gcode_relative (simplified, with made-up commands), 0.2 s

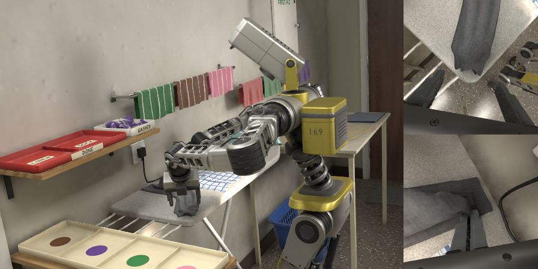R 571 101 912, 53 56 -63, 84 -23 50, 2. L 295 352 950, 25 -39 -88, -84 -54 0, 80. Base. Camera -568 1483 1513, 55 -80 -24, -84 -54 -10

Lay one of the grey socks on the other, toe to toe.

T1 G91 G1 X6.4 Y2.9 Z2.4 A-3.7 B-4.4 C4.5 S0.4
